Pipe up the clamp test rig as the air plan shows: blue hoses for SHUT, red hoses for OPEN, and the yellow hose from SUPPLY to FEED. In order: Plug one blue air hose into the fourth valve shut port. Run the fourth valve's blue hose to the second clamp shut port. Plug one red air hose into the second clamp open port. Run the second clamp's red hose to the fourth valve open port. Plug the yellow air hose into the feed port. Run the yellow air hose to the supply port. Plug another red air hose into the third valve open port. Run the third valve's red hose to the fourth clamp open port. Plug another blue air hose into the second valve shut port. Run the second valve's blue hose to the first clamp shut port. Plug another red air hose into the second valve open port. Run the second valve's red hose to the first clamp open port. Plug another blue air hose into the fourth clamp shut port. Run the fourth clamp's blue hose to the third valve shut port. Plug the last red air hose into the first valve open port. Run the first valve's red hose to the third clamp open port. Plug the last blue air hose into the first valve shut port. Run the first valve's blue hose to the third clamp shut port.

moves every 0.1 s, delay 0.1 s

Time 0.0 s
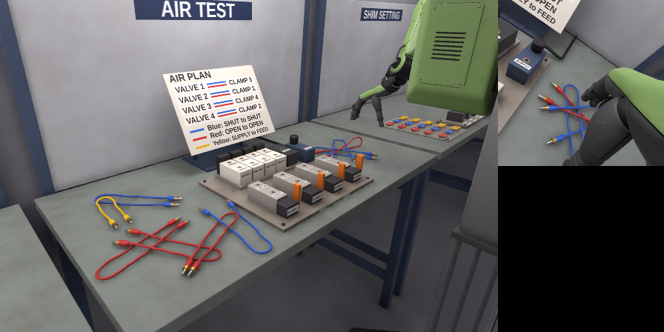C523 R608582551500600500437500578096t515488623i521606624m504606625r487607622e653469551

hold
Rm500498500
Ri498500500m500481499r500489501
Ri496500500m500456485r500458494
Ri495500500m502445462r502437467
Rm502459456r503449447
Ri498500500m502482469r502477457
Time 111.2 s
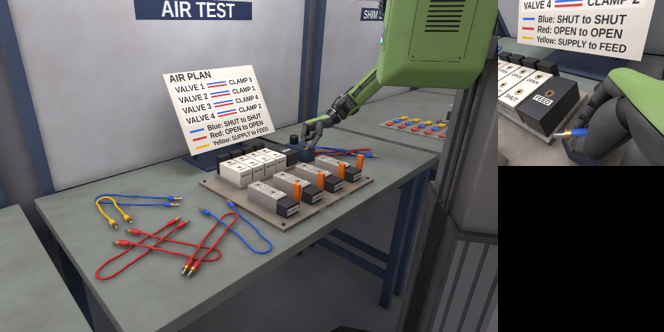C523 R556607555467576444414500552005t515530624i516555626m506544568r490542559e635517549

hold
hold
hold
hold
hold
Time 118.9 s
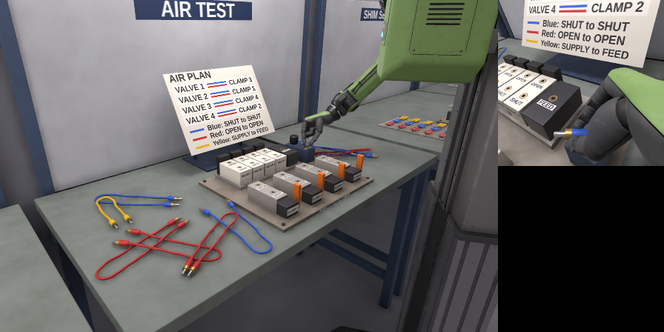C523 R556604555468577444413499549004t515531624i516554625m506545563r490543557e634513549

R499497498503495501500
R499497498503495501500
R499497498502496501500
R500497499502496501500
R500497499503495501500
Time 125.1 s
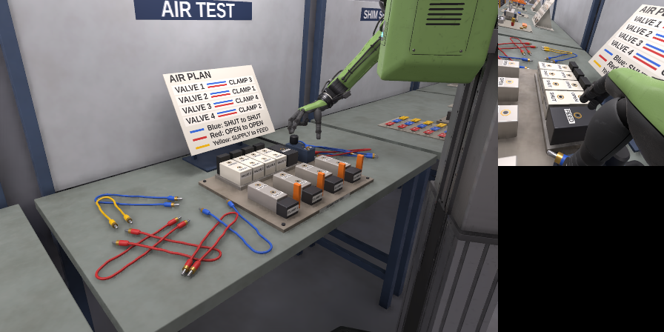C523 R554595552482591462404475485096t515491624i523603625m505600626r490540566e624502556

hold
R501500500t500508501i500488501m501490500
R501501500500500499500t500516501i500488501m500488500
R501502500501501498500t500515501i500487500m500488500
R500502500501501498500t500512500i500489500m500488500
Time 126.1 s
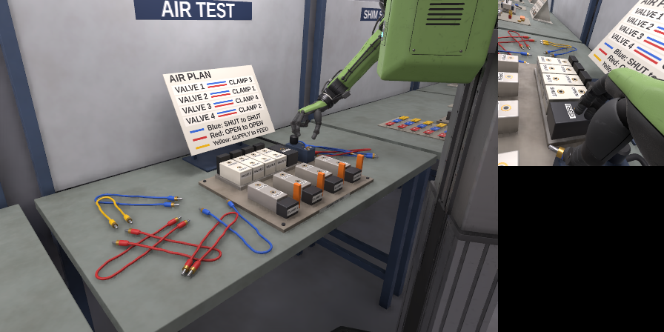C523 R554596553485592464403479486044t515518625i523576625m506577625r490540566e624501557

R501502500t500508500i500495500m500495500
R500501500501501499500t500503500i500496500m500495500
R500502500501501498500t500500499i500499500m500499500
R501502500501501498500t500507498i500494499m500495499r500500499
R501502500500501498500t500502500i500499500m500499500r500501500
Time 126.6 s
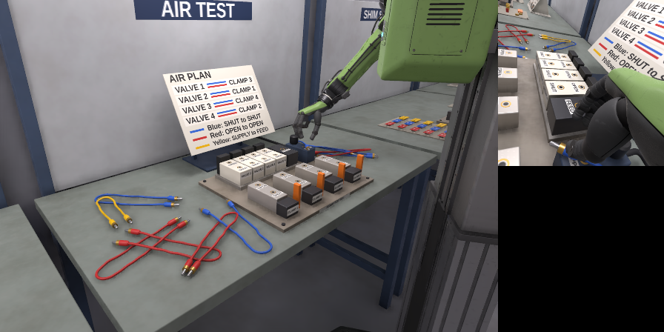C523 R555598553488593466402483488027t515525624i523567625m506568625r490540566e623501557

R501501500500501498500t500507499i500497499m500497499r500500499
R501502500501501498500t500498501i500502500m500501500r500500501
hold
R501502499500501499500
R501502500500501498500
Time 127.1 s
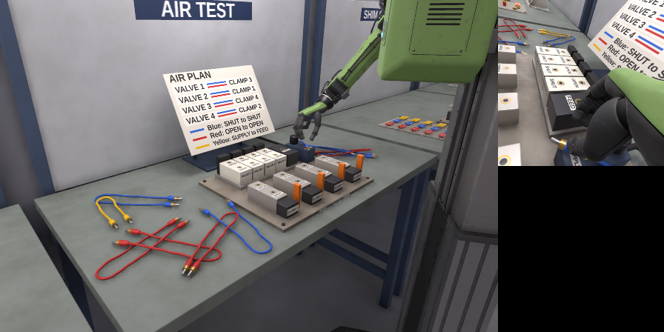C523 R555599553490594467402485489023t515528624i523566625m506566625r490540566e623500557

R501502500501501498500
R501502500501501498500
R501502500
R501501500501501499500
R501502500501501499500
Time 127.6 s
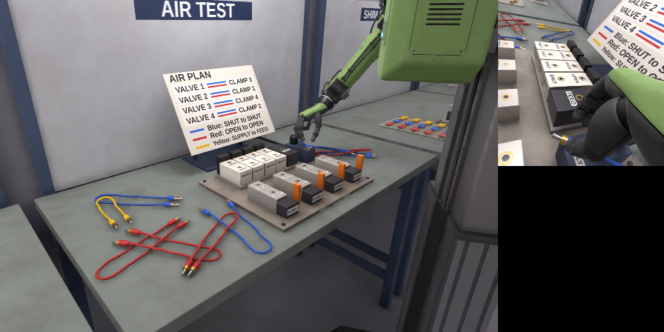C523 R556600553492594468401489491024t515527624i523566625m506566625r490540566e622499558

R501501500500501499500
hold
hold
R500501500
R500505500e499504500
R500511500e499511500
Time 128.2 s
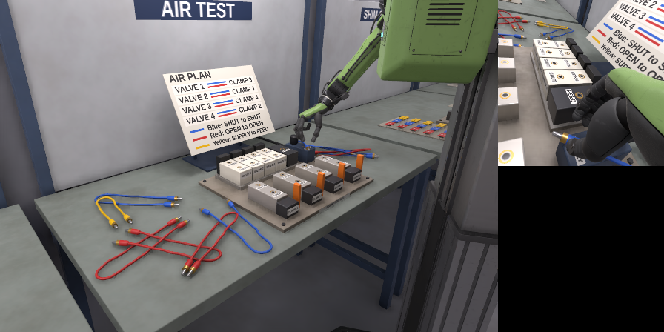C523 R557600553493595468401490492024t515527624i523566625m506566625r490540566e622499558

R499516500e499515500
R499514500e499514500
R499507500
hold
R501500499
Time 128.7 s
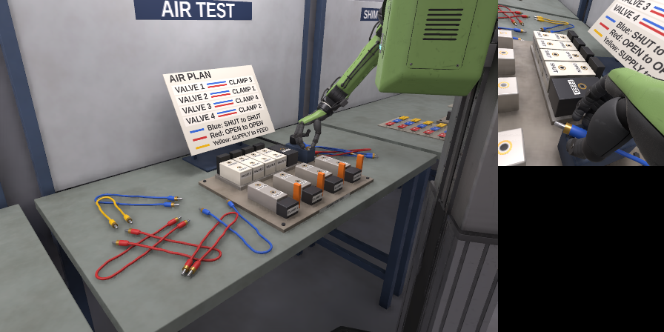C523 R556606553493595468401490492024t516527624i523566625m506566625r490540566e622506558

hold
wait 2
R500501500t499499500
R500503500
hold
hold
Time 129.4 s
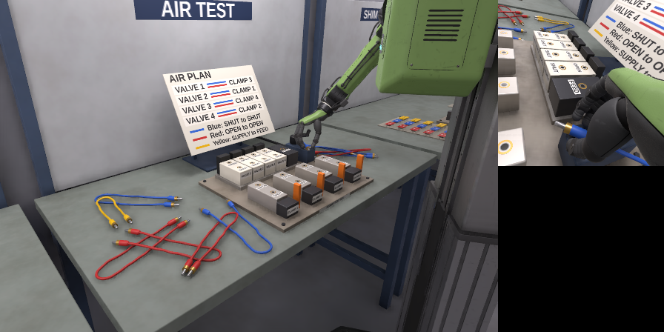C523 R557607553493595468401490492024t516527624i523566625m506566625r490540566e622506558

hold
Rt499503500i500497500m500496500
hold
Ri500496500m500496500
Rt499504500i500496500m500496500
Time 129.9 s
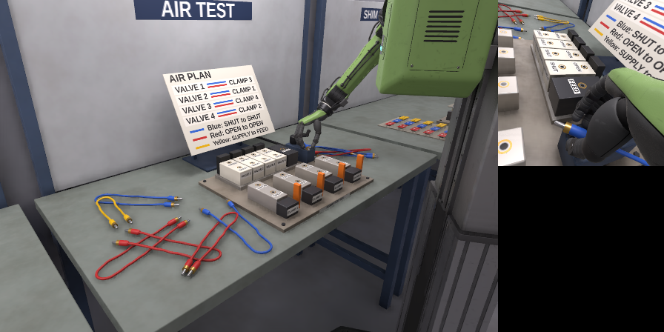C523 R557607554493595468401490492022t516527624i523564625m506564625r490540566e621506558

Ri500496500m500496500
Ri500496500m500496500
Rt498504500i500496500m500496500
Rt498504500i500496500m500496500
Rt498504500i500496500m500496500
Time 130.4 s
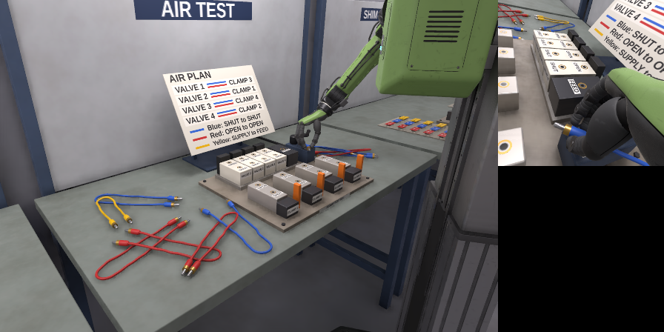C523 R556607553493595468401490492013t517530624i523558625m506558625r490540566e622506558

Rt498500500i500496500m500496500
Rt498502499i500500499m499500500
R501503499t500518494i499494497m499494497r500500498
Rt502533486i497487494m499488493r500500497
Rt504539480i496482492m499483490
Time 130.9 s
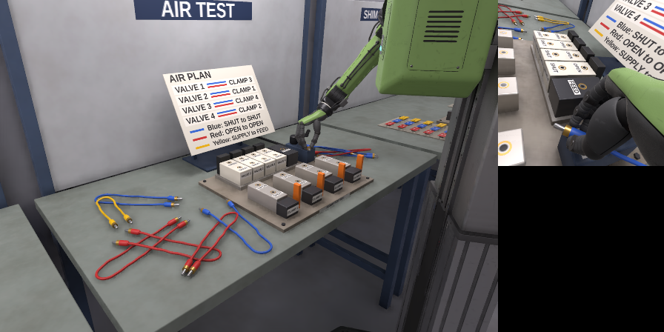C523 R556607553493595468401490492009t516532624i524555625m506556624r490540566e622506558

Rt504537482r500500497
Rt503535482r500500497
Ri499480491m498483491
Rr500500497
hold
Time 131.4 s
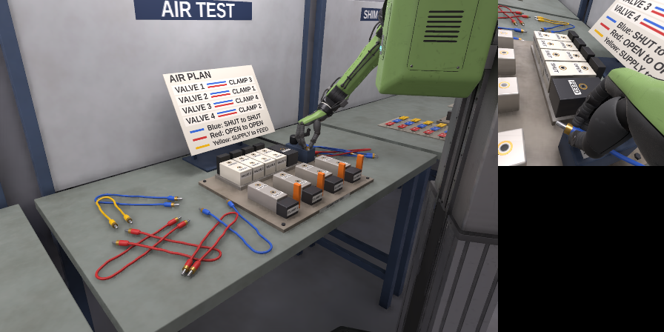C523 R556607553493595468401490492006t517536623i520556625m507556624r490540561e622506558

Ri499481491m496483491r500501497
R501502500
R501499500e500497500
R502496500i496483491r500501498e501493500
R502495501t503532484i496485493
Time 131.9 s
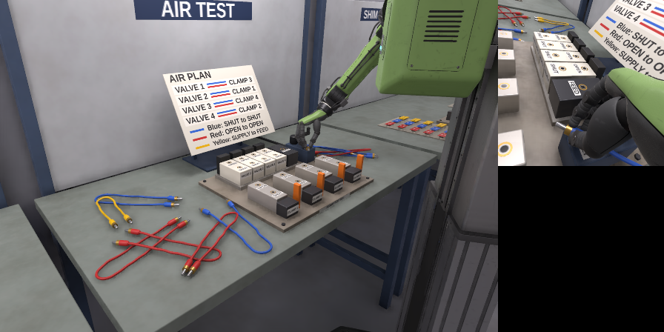C523 R556606553493594468401490492003t516536623i524553624m505556624r490541558e622506558

Rt502527486i496490495m500486492r500501499
Rt502521490i496494497m501487493r500501500
Rt503512495i495492497m501493498
Rt504511495i497489496m502494498
Rt500488507i501500502m501503504r500498510
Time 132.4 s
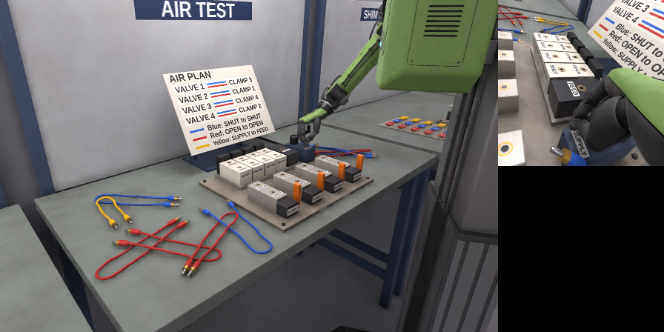C523 R557605553493595468401490492000t515553617i523551623m505547621r490543556e622504558

Rt500489507i501499501
Rr500498508
R499499500t499495502i498494498m500500501r500500502
R499493500t501510495i495486495m499492496r500500498e499492500
R500484499t503522486i493480491m499486491r500500497e499484500
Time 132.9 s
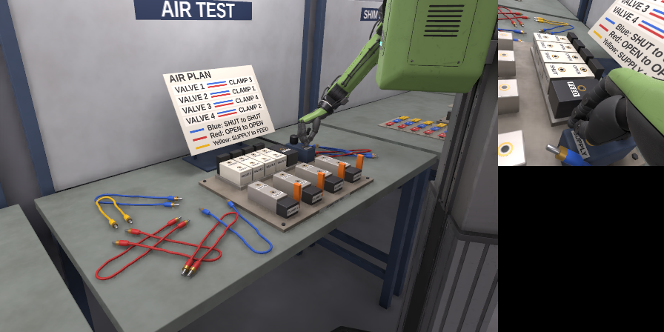C523 R557605553493595468401490492000t517552621i525553626m506548624r490540566e622504558

R501477499t504525484i493479490m499486490r500500497e499478501
R501476499i494481490r500500497e499476501
R501478499m499491494r500500497e500478500
R501485499r500500497e500484500
R500494500m499493496r500500497
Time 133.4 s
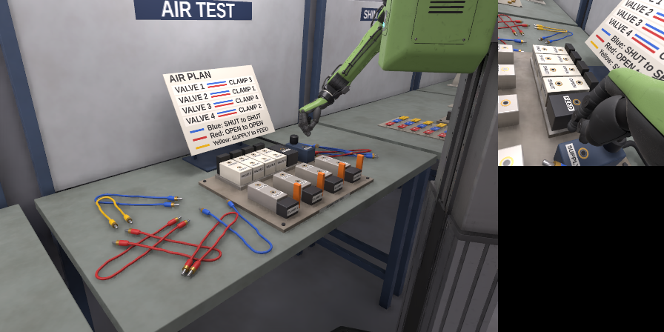C523 R557594553493595468401490492000t515555619i524548625m505541619r490540561e622493558

Rr500501497
Rr500501497
hold
Rr500501499
Rt505521486i495484492r500501499
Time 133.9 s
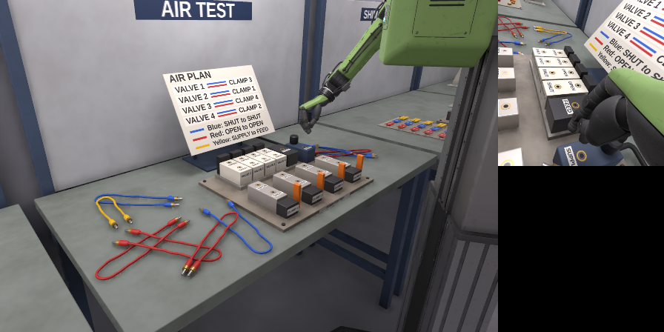C523 R557593553493595468401490492000t515555619i524548625m505540619r490542557e622492558

Rt503512493i498495498m499492493
Rt500486505i500516504m499491481r500500501
Rt498459508i498541503m499495467r500499505
Rt499445506i495548500m501500463r500497507
Rt497450502i494536497m502507473r500498507
Rt501469497i495521495m502507490r500499506
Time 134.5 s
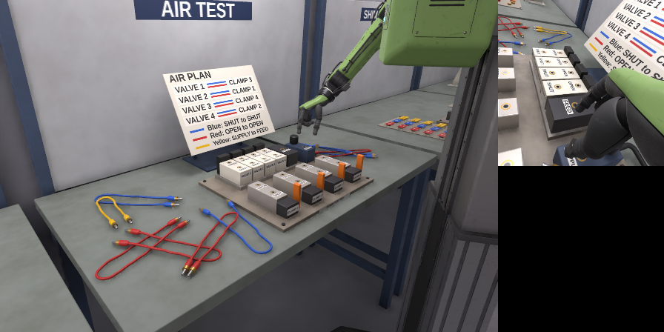C523 R557593553493595468401490492037t514513627i521591628m505537583r490540562e622492558

Ri496510497
Rt501490498i497505498m500503497
hold
hold
hold
hold
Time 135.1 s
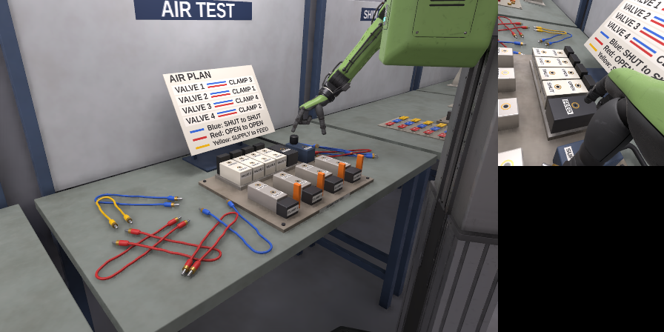C523 R557593553493595468401490492072t515487623i515605624m506544574r490540566e622492558

Rt500509502i500491502
Rt500516501i500482498
Rt500515499i500483496
Rt500511495i500487488
Rt500510489i501489485
Rt501511484i501489488
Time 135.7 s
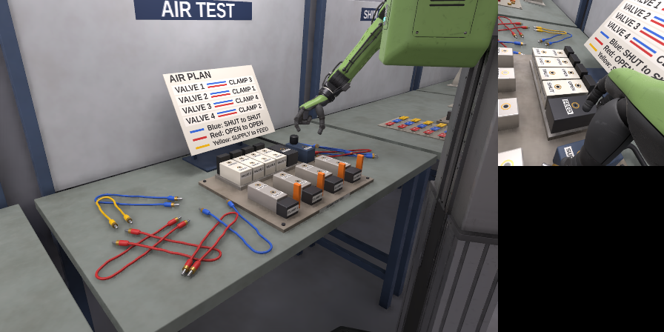C523 R557593553493595468401490492042t515506621i516583616m506544574r490540566e622492558

Rt501511487i501490494
Rt501512493i501491499
Rt501510497i502488500
Rt501511499i500495500
Ri501495500
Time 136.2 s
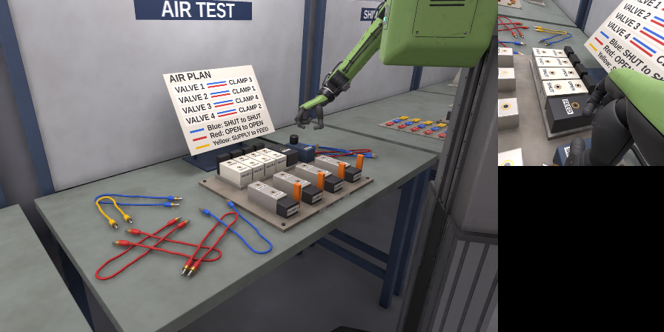C523 R557593553493595468401490492016t517524606i518566608m506544574r490540566e622492558

Rt500505500i500497500
Rt500501500i500498499
Rt500503498i501491496m500500498r500501498
Rt500502500i500499500m500500501r500501500
Rt501504498i501496499m500499500r500500499
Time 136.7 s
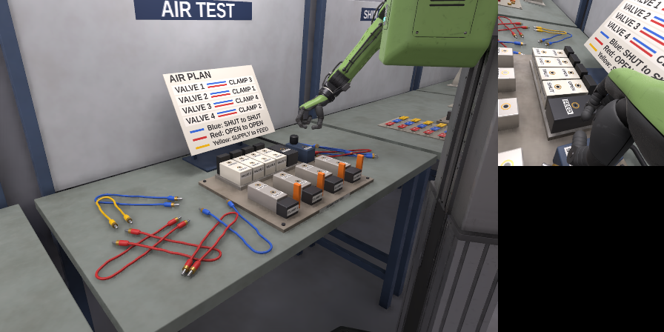C523 R557593553493595468401490492005t517531605i518559606m506544573r490540565e622492558

Rt501511495i501492496m500500498r500500498
Rt500500501i499502501m500500501r500500501
Rm500500501r500500501
Rm500500502
hold
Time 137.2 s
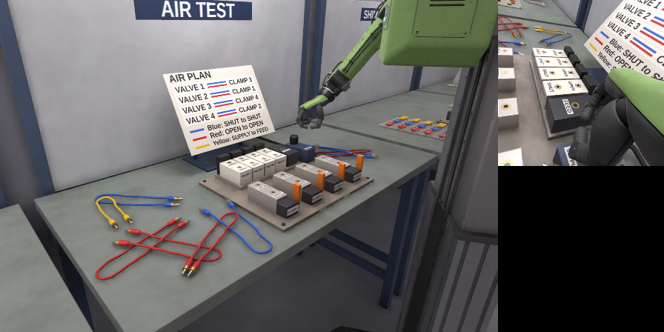C523 R557593553493595468401490492003t518534606i518560607m506543574r490540566e622492558

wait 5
Rt500499501i499502502
Rt501492509i498510511
Rt501478517i497526518
Rt500464515i496535513
Rt498467508i500530504
Rt498478501
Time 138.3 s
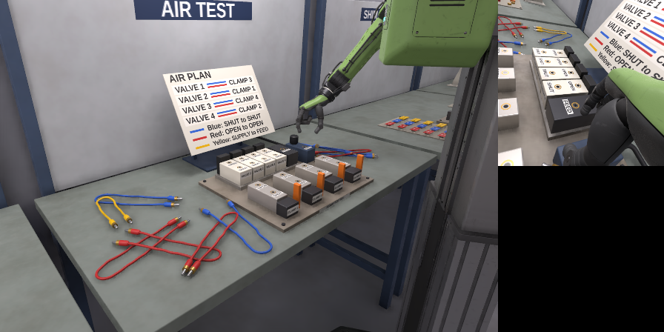C523 R557593553493595468401490492039t518511623i514588626m506543574r490540566e622492558

Rt498489498i502508498
hold
hold
hold
hold
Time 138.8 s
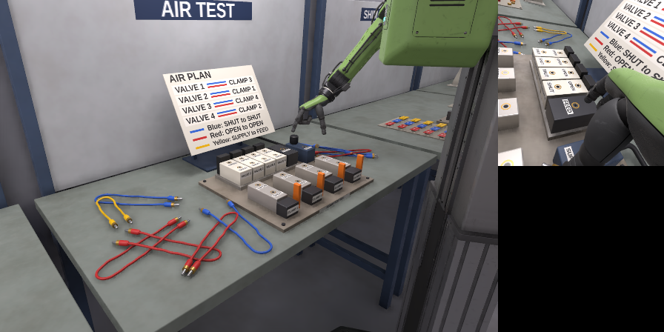C523 R557593553493595468401490492072t516488623i516606623m506543574r490540566e622492558

hold
Rt501509502i504495502r500496501
Rt503522502i506488503r500500507
Rt504532503i505483504r499502509
Rt504529500i503483503r498502509
Ri500483501r498503509
Ri499484500r499504509
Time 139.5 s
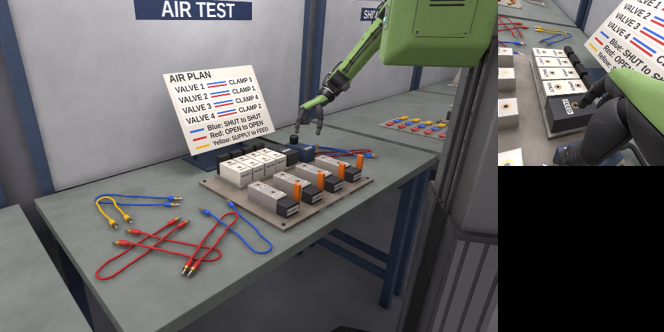C523 R557593553493595468401490492034t519517626i522589627m506543574r489540575e622492558

Ri499488499r500505509
Ri500491498r500506509
Ri500494498r500507509
Ri500496499r500507508
Rr500508508
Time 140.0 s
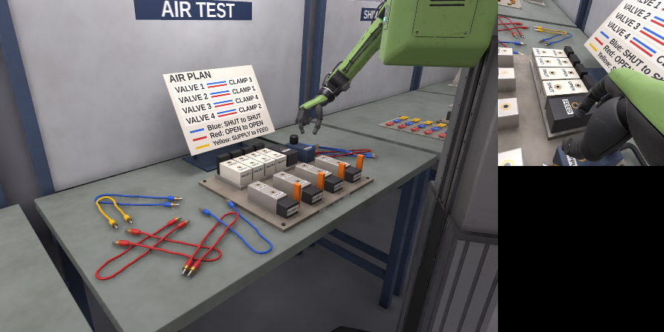C523 R557593553493595468401490492016t521526625i521569626m506543574r488548589e622492558

Rr500509508
Rr500496502
Rr500497503
Rr500509506
Rr501511507
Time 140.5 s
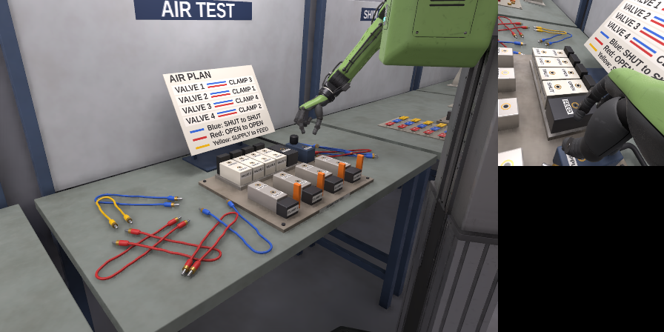C523 R557593553493595468401490492015t521526625i521568626m506543574r488552598e622492558

Rr501511507
Rr500512505
Rr499513505
Rr499513504
Rr499514503
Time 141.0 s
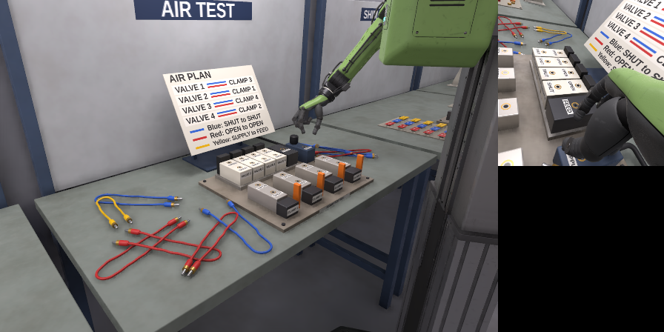C523 R557593553493595468401490492015t521526625i521568626m506543574r488571609e622492558

Rr499514502
Rr499515501
Rr499515500
Rr499515499
Rm499495501r500498503
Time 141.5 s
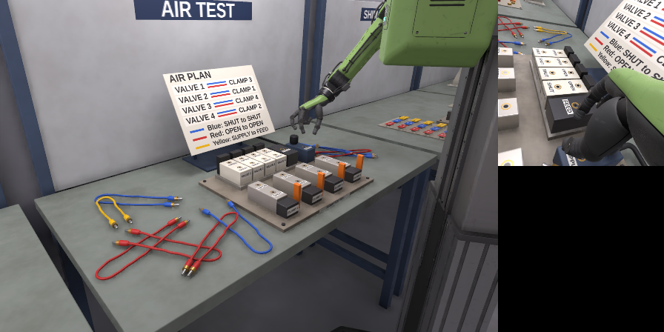C523 R557593553493595468401490492015t521526625i521568626m506543574r487594613e622492558

Rr500494505
Rm500496502r500494505
Rm500497504r500494504
Rm500498504r501493504
Rm500498504r501491503
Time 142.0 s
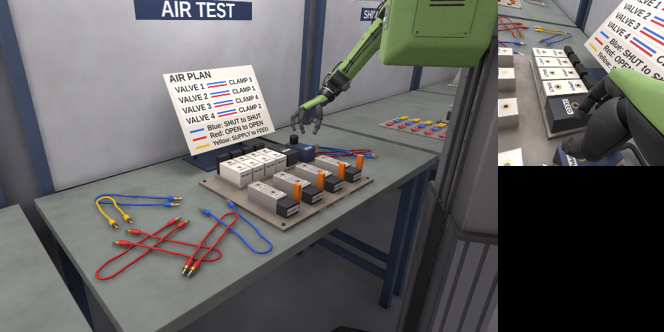C523 R557593553493595468401490492012t521525625i521568626m506538577r486593618e622492558

Rm500498505r501490502
Rm500498505r500491501
Rm500499505
Rm500499505r500497500
Rm500499505
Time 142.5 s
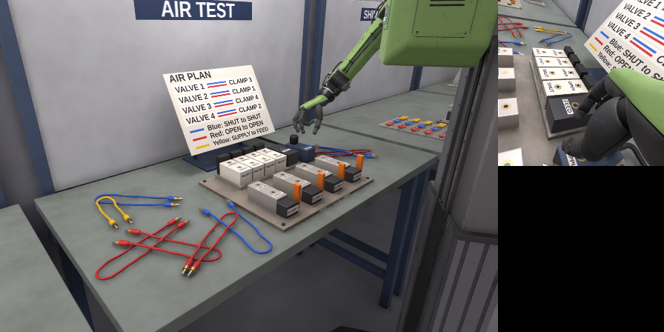C523 R557593553493595468401490492011t521526625i521568626m506535585r487579622e622492558

Rm500499505
hold
Rr500508500
hold
Rr500506500
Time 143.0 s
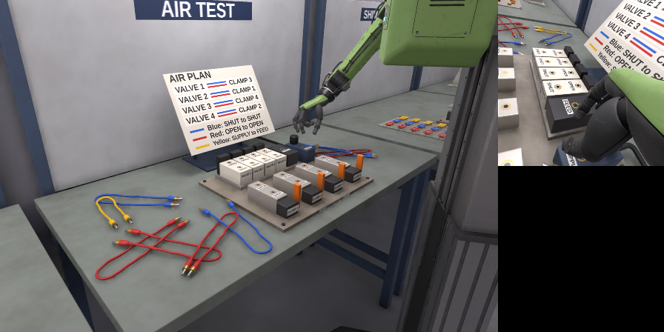C523 R557593553493595468401490492010t521526625i521568626m506533591r487582622e622492558

hold
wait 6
R499498500499500500500
R498496501498500501500
R497494502497500503500
R497492502496500504500
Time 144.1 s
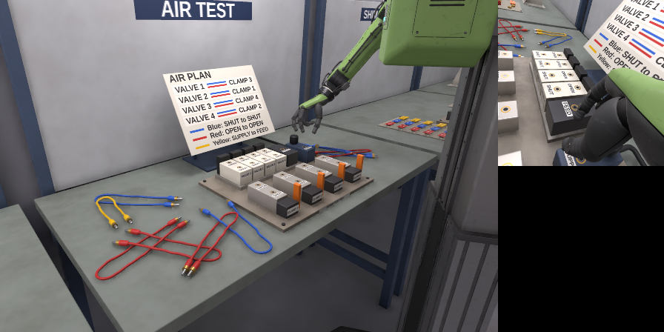C523 R556591554492594466401488492010t521526625i521568626m506533591r487586621e622492558

R497490502494500504500
R496489503493500505500
R495487504492500506500
R496484504491500507500
R497482504490500508500
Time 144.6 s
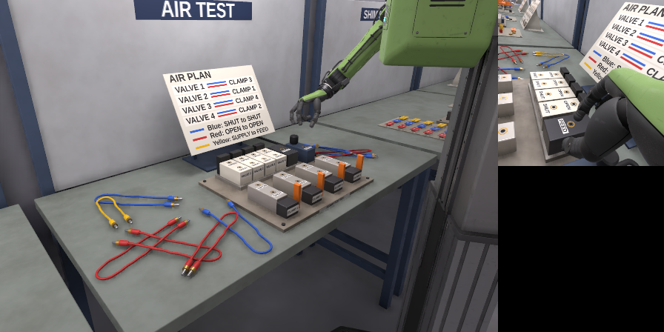C523 R553585555483587455403478494010t521526625i521568626m506533591r487586621e623494557

R499480503490499508500
R500479503490498508500
R502479503489498508500
R503479503489498508500
R504479503489497509500
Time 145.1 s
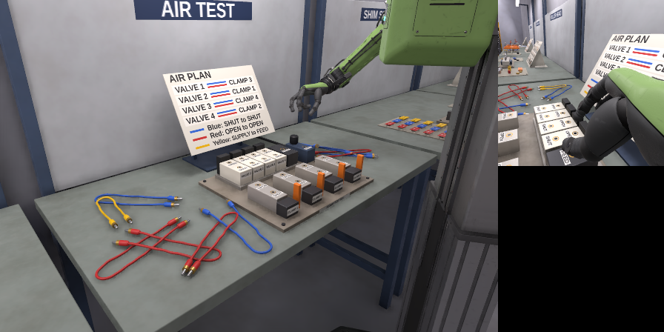C523 R553573556472574438407463498010t521526625i521568626m506533591r487586621e625498555

R507479502489497509500
R508480502490496508500
R509481501491496508500
R510481501490495508500
R511482501491495507500
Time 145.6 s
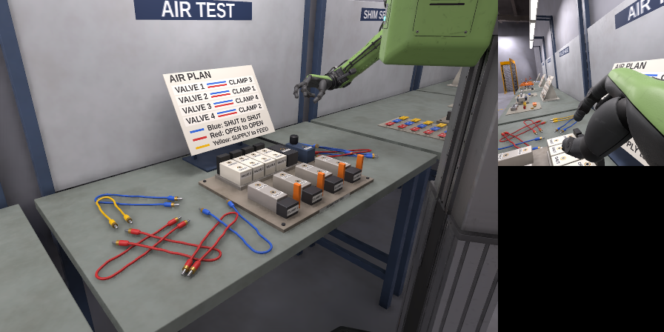C523 R557562557467556424414449500010t521526625i521568626m506533591r487586621e626504553

R511483501492496507500
R511485501493496506500
R511487500493496506500
R510489500494496505500
R509491500495496504500
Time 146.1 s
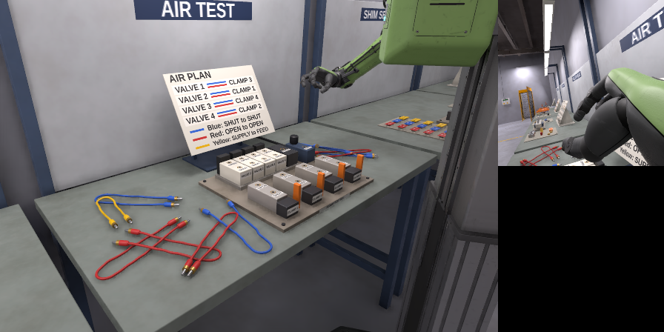C523 R563553558467540415421439502010t521526625i521568626m506533591r487586621e625508552

R508492500496497504500
R507494500496497504500
R506495499497497503500
R505495499498498502500
hold
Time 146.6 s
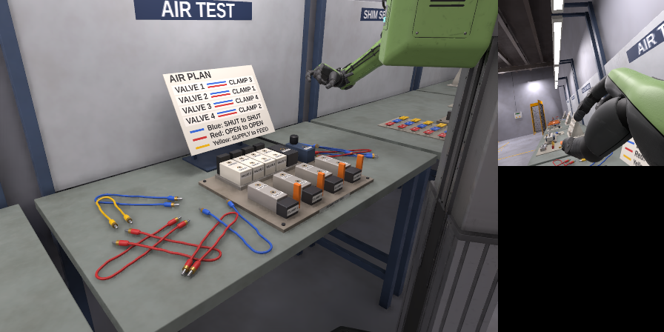C523 R567549558470532410425434501010t521526625i521568626m506533591r487586621e624511551

hold
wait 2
R500501500
R500505500e500506500
R500511500e500512500
R500516500e500517500
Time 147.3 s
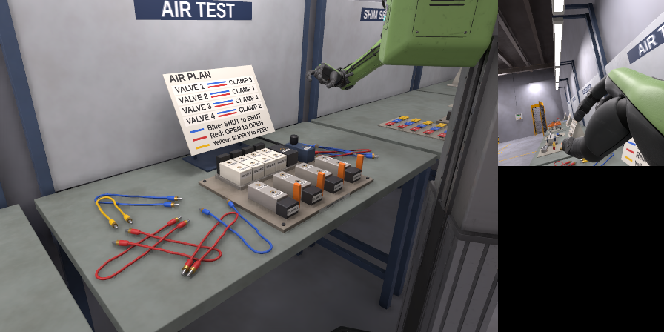C523 R567550558470532410425434502010t521526625i521568626m506533591r487586621e624512551

R500520500e500520500
R500524500e501523499
R500527500e501524499
R500526500e501524499
R499524501e500523499
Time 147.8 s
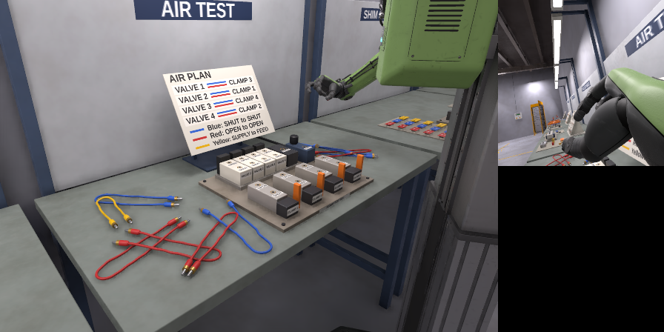C523 R568561558469532410425434502010t521526625i521568626m506533591r487586621e625523551

R499523501e500522500
R499524501e500523499
R500524501e500523499
R500523501e500522500
R499522500e500522500
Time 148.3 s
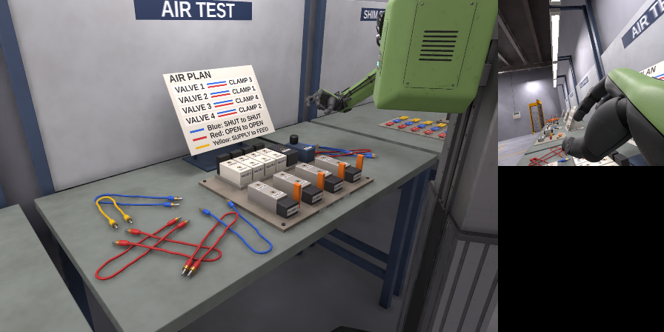C523 R568574558469532411425434503010t521526625i521568626m506533591r487586621e625536551

R499523500e500522500
R499523501e500522500
R500523501e500523500
R500524501e500523499
R500524500e500523499
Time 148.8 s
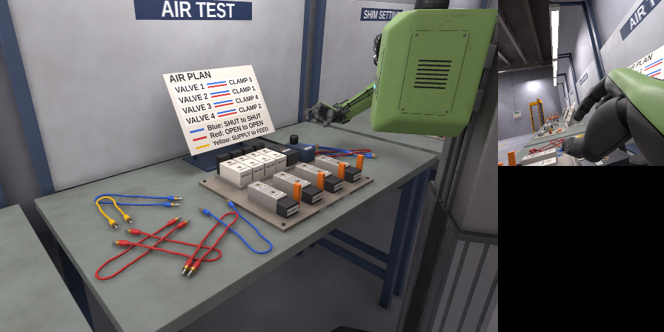C523 R568587558469532410425434502010t521526625i521568626m506533591r487586621e625548551

R499523500e500522500
R499521501e500522500
R499518501e499521501
R500514500e499517501
R500508500
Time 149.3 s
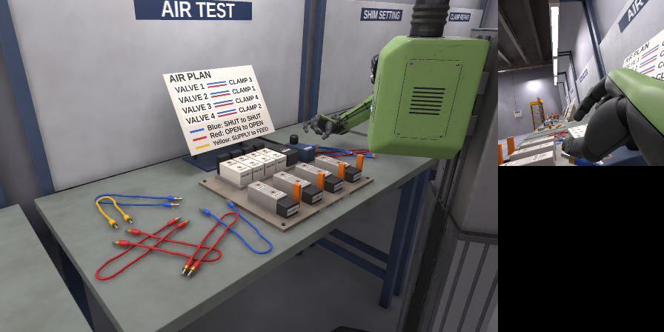C523 R567598558470532410425434502010t521526625i521568626m506533591r487586621e624561551

R500502499500500500500
hold
hold
hold
R501503500500501500500
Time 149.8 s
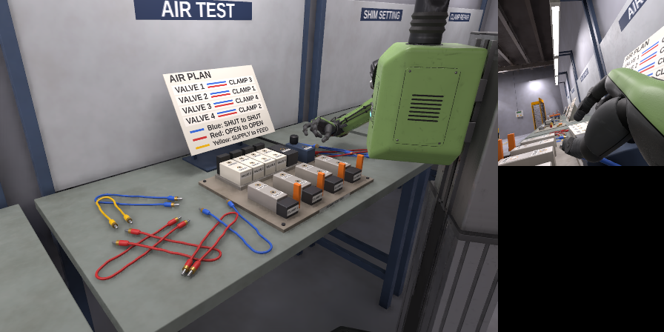C523 R567600558470532410425434502010t521526625i521568626m506533591r487586621e624563551

R501506499500502500500
R500508498500503500500
R499509498501503500500
R499510499501504499500
R498511499501504499500
